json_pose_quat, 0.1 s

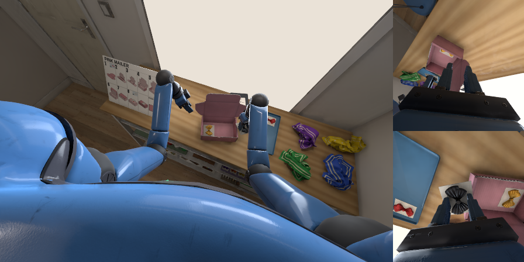R 558 -154 100, 0 0 -100, -47 88 0, 41. L 546 168 192, 12 -40 -91, 87 49 -9, 30. Camera 93 15 824, 45 11 -88, 24 -97 0
{"right": {"position": [0.558, -0.154, 0.100], "rotation": [0.002, 0.245, -0.970, 0.001], "gripper": 0.041}, "left": {"position": [0.546, 0.168, 0.192], "rotation": [0.156, 0.486, 0.848, -0.145], "gripper": 0.030}}

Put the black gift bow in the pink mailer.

{"right": {"position": [0.558, -0.130, 0.098], "rotation": [-0.003, 0.193, -0.981, -0.003], "gripper": 0.039}}
